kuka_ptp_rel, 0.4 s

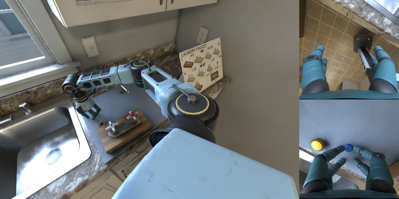R joints 77 44 -88 77 -98 80 22, 549 -262 26, 0 0 -100, -98 -21 0, 18, tips 19 -18 130, 19 17 130, -19 17 130, -19 -17 130. L joints 4 120 21 117 -52 97 -56, 349 322 329, 0 0 -100, 0 -100 0, 112, tips 19 66 131, 19 -66 131, -19 -66 131, -19 66 131. Torso joints 776. Base. Head -63 47. Camera 89 -70 562, 31 -61 -73, -89 -45 0

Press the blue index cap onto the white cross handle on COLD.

R: PTP_REL {A1 0.02, A2 0.06, A3 -0.01, A4 0.11, A5 -0.01, A6 0.00, A7 0.06}
R: GRIP(0.0)
R: SET_thumb({thumb_x 0.0, thumb_y 7.7, thumb_z -3.2})
R: SET_index({index_x 0.0, index_y -10.3, index_z -4.2})
R: SET_middle({middle_x 0.0, middle_y -9.6, middle_z -4.5})
R: SET_ring({ring_x 0.0, ring_y 9.5, ring_z -4.5})
L: PTP_REL {A1 0.10, A2 -0.06, A3 -0.03, A4 0.05, A5 -0.01, A6 0.05, A7 0.03}
